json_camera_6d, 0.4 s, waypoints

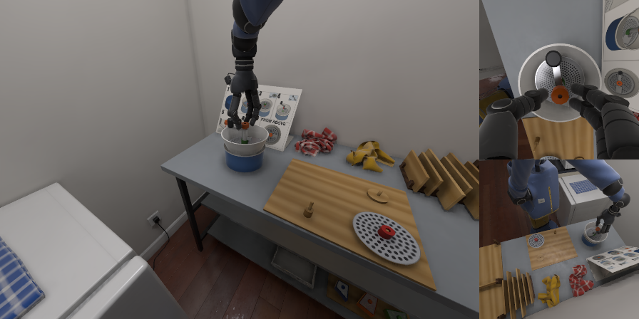R 18 -146 619, 2 82 57, 67 -43 60, 38, tips 0 -31 177, 15 30 178, -15 30 179. Base. Head 15 35. Camera 428, 0 -82 -58
{"arm": {"position": [0.018, -0.146, 0.619], "rotation": [-0.740, -0.372, 0.561, 0.673, -0.429, 0.603], "gripper": 0.038, "thumb": [0.000, -0.031, 0.177], "index": [0.015, 0.030, 0.178], "middle": [-0.015, 0.030, 0.179]}, "base": [0.000, 0.000, 0.000], "head": [0.263, 0.612]}

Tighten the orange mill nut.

{"arm": {"position": [0.018, -0.143, 0.620], "rotation": [-0.843, -0.295, 0.450, 0.538, -0.488, 0.688], "gripper": 0.038, "thumb": [0.000, -0.031, 0.176], "index": [0.015, 0.030, 0.178], "middle": [-0.015, 0.030, 0.178]}, "base": [0.000, 0.000, 0.000], "head": [0.263, 0.612]}
